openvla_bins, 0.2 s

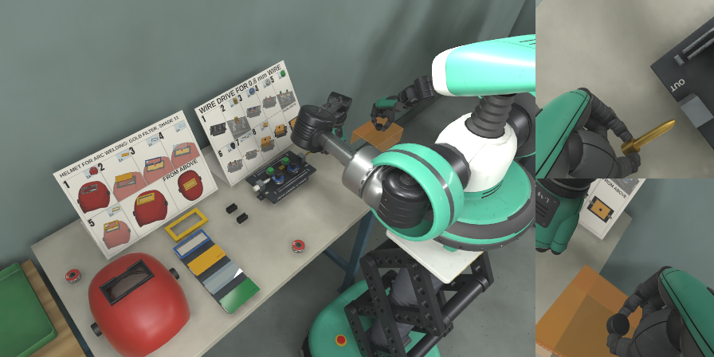R 395 -188 1374, 0 68 73, -68 -54 50, 10, tips 17 29 124, 16 63 125, 7 45 63, -10 43 56, -22 42 51. L 188 -116 1421, -43 16 89, -51 -85 -9, 5, tips 15 -32 124, 16 -59 125, 7 -45 63, -10 -42 56, -22 -42 51. Base. Camera 1032, 0 -68 -73

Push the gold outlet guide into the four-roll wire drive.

128 128 128 128 128 128 0 128 128 128 128 128 128 128 128 128 128 128 128 128 128 128 124 130 127 124 121 128 0 128 128 128 128 128 128 128 128 128 128 128 128 128 128 128 128 128 128
